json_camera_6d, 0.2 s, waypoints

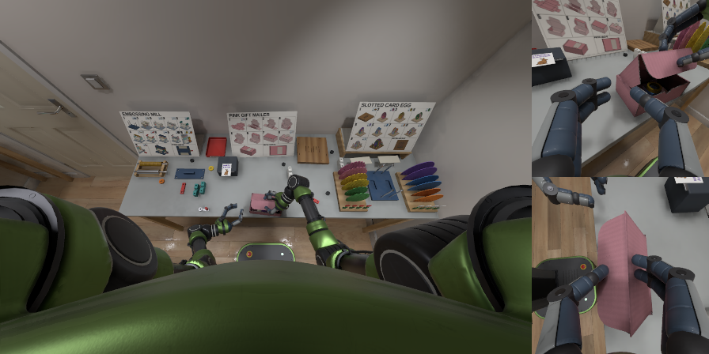R 6 138 945, -60 18 78, 6 -96 27, 33, tips 0 -25 144, 12 24 145, -12 26 146. L -151 173 954, 56 -63 54, 82 52 -24, 26, tips 0 22 146, 12 -21 146, -12 -21 147. Base. Head 0 64. Camera 1048, 0 -43 -90
{"right": {"position": [0.006, 0.138, 0.945], "rotation": [-0.795, -0.216, -0.567, 0.065, -0.959, 0.275], "gripper": 0.033, "thumb": [0.000, -0.025, 0.144], "index": [0.012, 0.024, 0.145], "middle": [-0.012, 0.026, 0.146]}, "left": {"position": [-0.151, 0.173, 0.954], "rotation": [0.136, -0.578, -0.804, 0.819, 0.522, -0.237], "gripper": 0.026, "thumb": [0.000, 0.022, 0.146], "index": [0.012, -0.021, 0.146], "middle": [-0.012, -0.021, 0.147]}, "base": [0.000, 0.000, 0.000], "head": [-0.001, 1.122]}

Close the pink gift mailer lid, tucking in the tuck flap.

{"right": {"position": [0.007, 0.145, 0.953], "rotation": [-0.801, -0.160, -0.577, 0.071, -0.982, 0.173], "gripper": 0.013, "thumb": [0.000, -0.020, 0.143], "index": [0.012, 0.020, 0.145], "middle": [-0.012, 0.019, 0.145]}, "left": {"position": [-0.158, 0.169, 0.955], "rotation": [0.146, -0.571, -0.808, 0.783, 0.566, -0.259], "gripper": 0.026, "thumb": [0.000, 0.022, 0.146], "index": [0.012, -0.021, 0.146], "middle": [-0.012, -0.021, 0.147]}, "base": [0.000, 0.000, 0.000], "head": [0.000, 1.122]}
